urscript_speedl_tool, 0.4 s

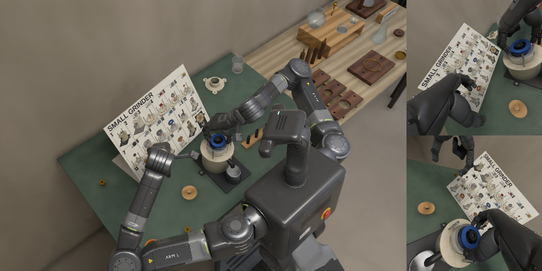R 45 1109 759, 1 100 1, -96 0 29, 56, tips 15 10 125, 24 80 125, 6 81 126, -10 42 56, -22 42 51. L -136 1076 632, 0 100 0, 18 0 -98, 68, tips 15 -5 124, 24 -88 125, 6 -88 125, -10 -40 66, -21 -39 60. Base. Camera 2078, -1 82 57, 100 1 0

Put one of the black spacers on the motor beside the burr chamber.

speedl(in_tool([-0.062, -0.045, -0.063, -0.01, 0.01, 0.56]), a=5) # right
rq_move(72) # right
set_thumb([0.000, -0.010, 0.000]) # right
set_index([0.000, 0.017, 0.000]) # right
set_middle([0.000, 0.017, 0.000]) # right
set_ring([0.001, -0.006, 0.010]) # right
set_little([0.002, -0.006, 0.016]) # right
speedl(in_tool([0.000, 0.000, 0.000, 0.00, 0.00, 0.00]), a=5) # left
rq_move(74) # left
set_thumb([0.000, 0.000, 0.000]) # left
set_index([0.000, 0.000, 0.000]) # left
set_middle([0.000, 0.000, 0.000]) # left
set_ring([0.000, 0.000, 0.000]) # left
set_little([0.000, 0.000, 0.000]) # left
set_base([0.000, 0.000, 0.000])
